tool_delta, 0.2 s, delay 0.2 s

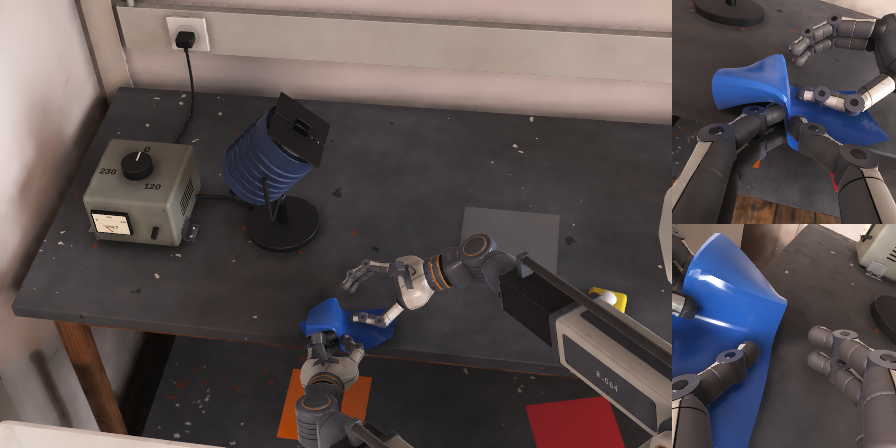R -48 1431 1164, -90 43 2, -14 -33 93, 40, tips 0 -29 145, 12 28 146, -12 28 146. L -78 1428 1070, 10 42 90, 99 -16 -3, 0, tips 0 11 147, 12 -7 149, -12 -6 148. Camera 1453, -4 73 69, 100 6 0

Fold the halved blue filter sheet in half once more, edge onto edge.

R498499502500499499502t500497501i500500500m500500500 L498493500501500458500t500492497i500507497m500506498
